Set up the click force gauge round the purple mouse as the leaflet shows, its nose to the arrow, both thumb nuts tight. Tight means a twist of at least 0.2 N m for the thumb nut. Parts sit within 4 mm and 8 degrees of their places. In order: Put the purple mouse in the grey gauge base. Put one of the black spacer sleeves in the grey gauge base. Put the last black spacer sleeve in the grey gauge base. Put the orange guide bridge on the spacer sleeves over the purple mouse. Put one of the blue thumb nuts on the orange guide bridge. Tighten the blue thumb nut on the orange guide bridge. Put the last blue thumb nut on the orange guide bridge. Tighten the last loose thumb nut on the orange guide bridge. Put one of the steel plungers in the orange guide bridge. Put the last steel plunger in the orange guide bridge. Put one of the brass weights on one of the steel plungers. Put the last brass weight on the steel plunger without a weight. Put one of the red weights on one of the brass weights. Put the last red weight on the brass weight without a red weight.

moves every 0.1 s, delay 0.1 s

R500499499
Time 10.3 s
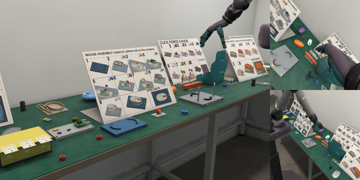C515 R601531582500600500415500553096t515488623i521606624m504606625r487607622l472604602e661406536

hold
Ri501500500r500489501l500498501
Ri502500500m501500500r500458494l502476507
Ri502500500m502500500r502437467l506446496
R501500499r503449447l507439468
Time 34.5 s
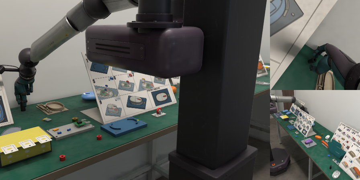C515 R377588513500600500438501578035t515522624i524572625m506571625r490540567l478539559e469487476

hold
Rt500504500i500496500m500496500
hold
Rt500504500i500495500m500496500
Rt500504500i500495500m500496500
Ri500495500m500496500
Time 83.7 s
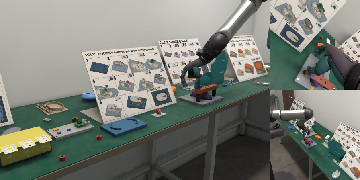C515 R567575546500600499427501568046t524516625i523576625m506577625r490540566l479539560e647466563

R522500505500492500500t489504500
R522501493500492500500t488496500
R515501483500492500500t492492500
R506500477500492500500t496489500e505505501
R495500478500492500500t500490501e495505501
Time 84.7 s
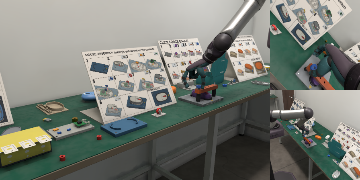C515 R569575542501600500414501552059t511503624i523576625m506577625r490540566l479539560e650463563

R498499519500493500500t505518500
R508499518501493500500t498521499
R516500511501493500500t496517499
R520499505501492501500t492517498
R519499497501492501500t487514499e520501500
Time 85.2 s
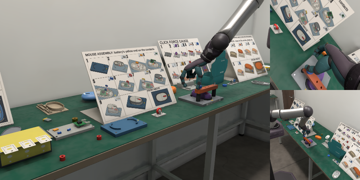C515 R569575545500600499409501542037t533524623i523576625m506577625r490540566l479539560e651460562

R515500490501492500500t483503500e515502501
R507500485501492500500t481493502
R498501485500492500500t480484503
R491500489500492500500t479478504
R486500496500492500500t478476503
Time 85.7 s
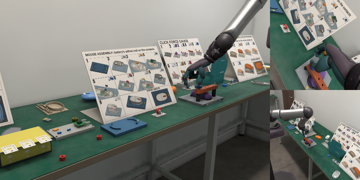C515 R570575540500600499406500533026t521536621i523576625m506577625r490540566l479539560e654460563

R486500506501493500500t481477501
R489501515501493500500t483480499
R498501521501493500500t485485498
R506501524501493500500t484489498
R516501522502492500500t481493498
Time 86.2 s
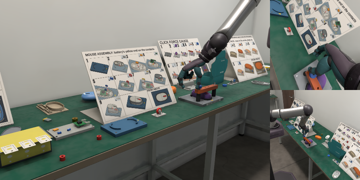C515 R565574540500600498403501524049t520513624i523576625m506577625r490540566l479539560e647458562

R522501517502492500500t477494498
R525502508502492500500
R524502499502491500500t470484498
R518503488501491500500t472474498
R503501478500491501500t497487500
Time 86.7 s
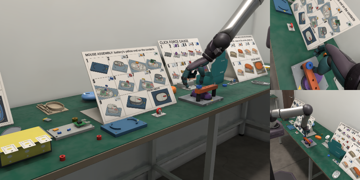C515 R572575543500600500401500513051t497511622i523576625m506577625r490540566l479539560e654456562

R490499480500492500500t514504502
R483500487500492500500t518509503
R481500497500492500500t514508502
R482499504500492500500t512513501
R487499513500493500500t508519500
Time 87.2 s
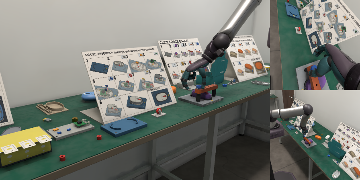C515 R567575538501600499400501502060t517501624i523576625m506577625r490540566l479539560e647455561

R494499518500493500500t501523499
R505499520501493501500t496522498
R514499517501493501500t490514498
R521500507501493501500t488504500
R522500497500493500500t489495501
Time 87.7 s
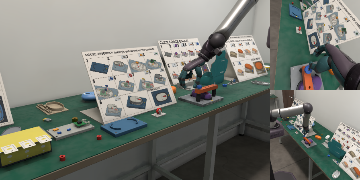C515 R567575542500600500400500493028t521533621i523576625m506577625r490540566l479539560e647453561

R517500486500492500500t492488503
R510501479500492500500t497481504
R501501476499492500500t501477505
R494501477499493500500t504474505
R489501483499493499500t509473504
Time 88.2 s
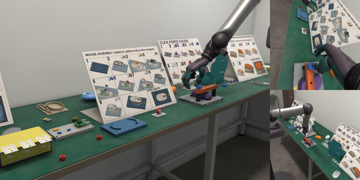C515 R570574539500600501402500482029t499532620i523576625m506577625r490540566l479539560e650453561

R487502491499493499500t516475504
R490502501499494499500t522479503
R496501509498494500500t525484503
R505502513498494500500t526489502
R514502512499494500500t526492500
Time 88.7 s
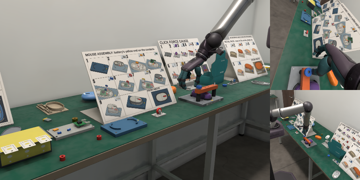C515 R565574539501600501404501471049t507512624i523576625m506577625r490540566l479539560e642452560

R521502506499494500500t523493500
R524502497499494500500t520494499
R521501486499494500500t516498499
R513500481500494501500t509504499
R503500480500494500500t491508501
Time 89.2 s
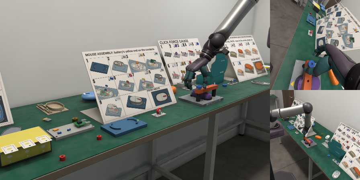C515 R572575539501600500407501462055t532507624i523576625m506577625r490540566l479539560e648452560

R495500481500493500500t487509501
R487499486500493500500t487508501e479497497
R483499492500493500500t491505500
R484499503500493500500t493503500
R486499512500493500500t492505499
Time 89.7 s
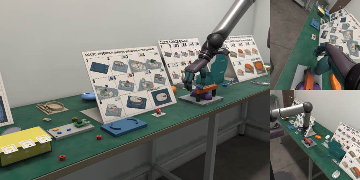C515 R569575533501600500412500453048t521514625i523576625m506577625r490540566l479539560e643452560

R493499520501493500500t490504499
R501499525501493501500t488500499
R515500523501492501500t488494500
R525500517500493501500t493491501
R530500506t500494501
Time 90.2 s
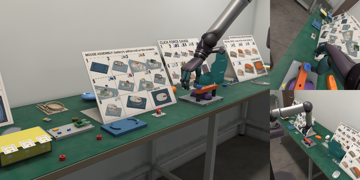C515 R568575540500600500417500445041t511520623i523576625m506577625r490540566l479539560e641452559

R527500498t504498501
R519500496t505500500
hold
hold
Rt501500500
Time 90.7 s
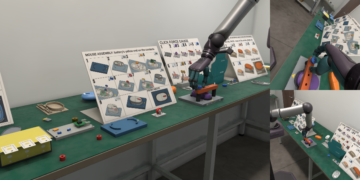C515 R576575541500600500418500442044t514518624i523576625m506577625r490540566l479539560e649452560

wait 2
R496499496
R490499492
R488499487
R492500481
R494500480
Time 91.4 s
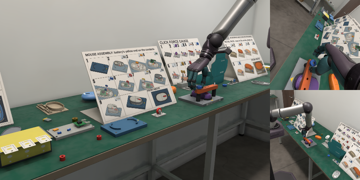C515 R574575538500600500418500442046t514515624i523576625m506577625r490540566l479539560e646452560

R492500479
R486499485t502508500
R480499493t501511500
R480499504500499500500t498513500
R483499514t495512499
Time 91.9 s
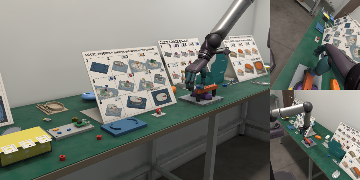C515 R569575532500600500418500443047t521515625i523576625m506577625r490540566l479539560e642452560

R493500521t491506499
R504500522t492500500
R514500516t494496500
R520500507t497494501
R521500497t500491501
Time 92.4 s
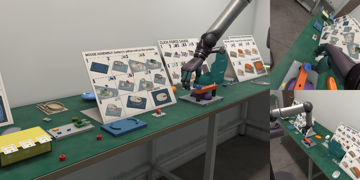C515 R568575539500600500419500442035t511527623i523576625m506577625r490540566l479539560e641453560

R518500488t502490501
R511500482t505491501
R502500478t509494501
R492499480t511500501
R484499486t510506501
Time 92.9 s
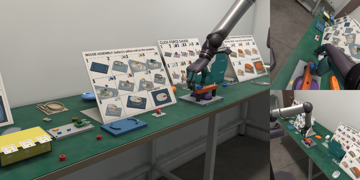C515 R573575535500600500419500442054t510507624i523576625m506577625r490540566l479539560e645452560

R480499496t507511500
R480500506t502515500e484501498
R486500515t497516499e490502499
R494500522t494513499e497501500
R506499524t490507500
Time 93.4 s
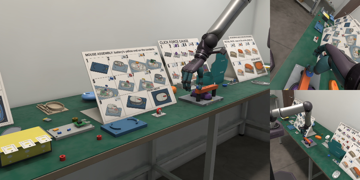C515 R567575534501600500418500442040t529521624i523576625m506577625r490540566l479539560e639452559

R518499522t490498501
R527500514t488492501
R531501506t488484502
R528501500t492477504
Rt499471505
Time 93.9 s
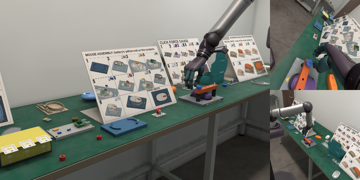C515 R572574541500600500419500442023t507539619i523576625m506577625r490540566l479539560e644452560

Rt503476503
R503500499t506495501
Rt506504500
Rt505507500
Rt502507500i500496501m500495500
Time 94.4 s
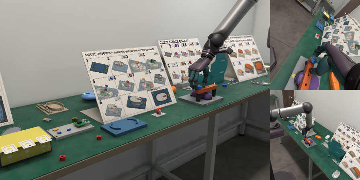C515 R576575540500600500419500442048t514514625i523576625m506577625r490540566l479539560e648452560

Rt501506500
Ri500496500m500495500
Rt500505500i500494500m500495500
Rt500504500i500494500m500495500
Rt500504500i500495500m500495500
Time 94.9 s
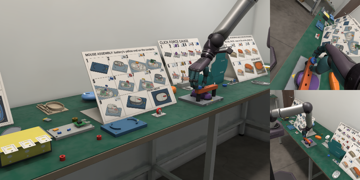C515 R576575540500600500419500442033t515522625i523570626m506570625r490540566l479539560e648451560

Rt500505500i500494500m500495500
Rt500505500i500494500m500495500
Rt500505500i500494500m500495500
Rt500505500i500499500m500500499
Rt501508498i500494498m500496498
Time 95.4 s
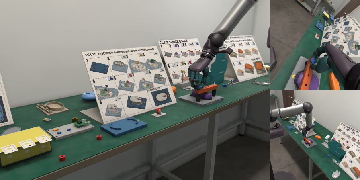C515 R576575540500600500419500442021t515527625i524563626m507564626r490540566l479539560e648451560

Rt502522492i498488495m499489495r500500498l500500498
Rt504533485i497481492m499482492r500500497l501500497
Rt504535484i497480492m499481491
R500499500500504500500r500500497l501501497
R500499500500516500500r500500497
R501499500500530500500l500500498
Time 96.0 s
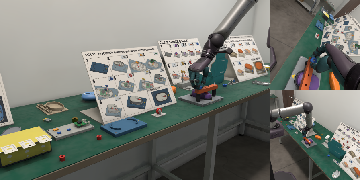C515 R576575540500600500417500444017t516530624i525560625m507563625r490540562l479540556e648452560

R501499500500540500500t504535484r500500497l500500498
R501499501500544500500
R501499501500546500500t507531486i495485494m498483492r500501497l500501498
R500499502501546500500t510526490i495488496m498485494l500501498e524525505
R500499502501546500500t512530488i495487495m498483493
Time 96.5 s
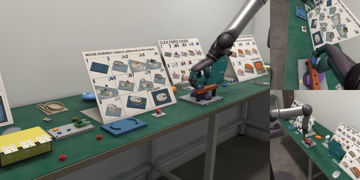C515 R576575540500600499400500503016t509531623i525559625m506563625r490541558l479541552e658456562

R501499502501547500500t513534485i496484493m499482491r500501499l500501498
R501499503501547500500t514535484i496483493m499481491
R501499503501545500500r499501499e497538504
R502499502501536500500t516535484r499501499
R501499500500492500500t518535484i495484493
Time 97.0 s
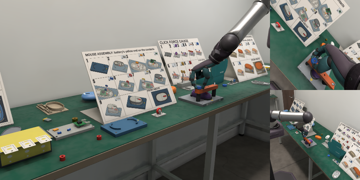C515 R576575540500600499417500556014t507531623i525558625m505563625r490542556l478542551e661468563

hold
Rt521535483r500501500
hold
Ri496482492
Rt512524491i497488495m501488494
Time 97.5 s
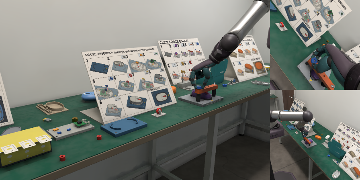C515 R576575540500600499411500545015t510531623i525559625m504563625r490543556l478542550e661466563

Rt503506499i499497499m500497499
Rt499498500i499501500m500501500
Rt500496500i499503500m499503500
Rt501494500i500508500m500506500r500499501l500500501
Rt504486500i501517499m501516499r500498503l500498503
Rt504489500i499517499m502511500r500497504l501497504
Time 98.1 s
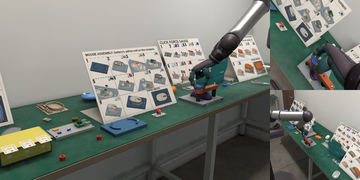C515 R576575540500600499411500545026t510526624i525566625m504568625r490542557l478542551e661466563

Rt504494501i499509500m502506500r500499506l500499504
Ri498501501l501500503
Rr500499503l500500502
R501497499t501501500m500499500r500500502l500500502
R501488499i500499500r500500502l500500502e504490499
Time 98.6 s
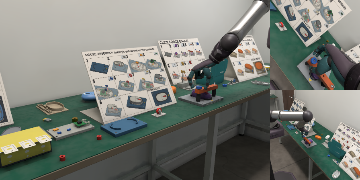C515 R576575540500600499411500545045t514517625i523577626m506577625r490540563l478540556e661466563

R504479504500502500500r500500502
R512475515500507500500r500500502l501500502
R522478529500515500500
R534487546500523500500e535485491
R543496557500529500500l500499501e542494491
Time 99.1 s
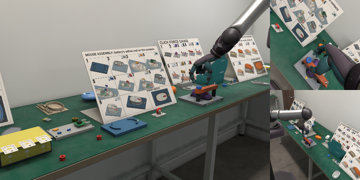C515 R579568544500600499414500551044t515518624i524576626m506576625r490540566l479540559e665459561

R549502565501533500500e542500491
R551505568501534500500e536500491
R551506569501535499500e531502491
R551507570500535499500e525502492
R551507570501535499500e519504494
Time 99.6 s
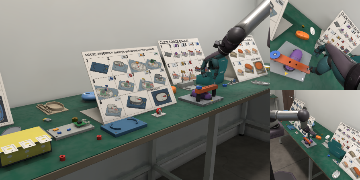C515 R598568570499600499445500583044t515518624i524576626m506576625r490540566l478539560e681457558

R550507569501535500500e511504497
R550509568501535500500e507507499
R550510567501535500500e503510501
R551511567500534499500e502515502
R550513566500533499500e498518504
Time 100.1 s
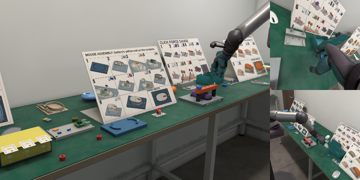C515 R620573602499600500497500600044t515518624i524576626m506576625r490540566l478539560e686461556

R546520560500527499500e495526506
R538527549501519499500
R525531532501510499500
R514528517
R505518506501501500500
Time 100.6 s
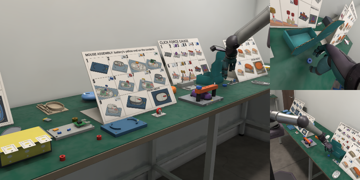C515 R636581622500600499527501596044t515518624i524576626m506576625r490540566l478539560e685469558

R502509501
hold
hold
hold
hold
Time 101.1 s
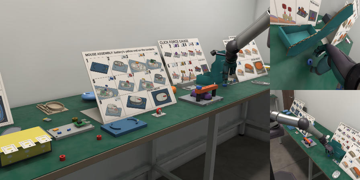C515 R637586624500600500528500596044t515518624i524576626m506576625r490540566l478539560e684473559

hold
hold
R499498498
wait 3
R500504499500501500500i500499500m500499500
R499509498
R499514497
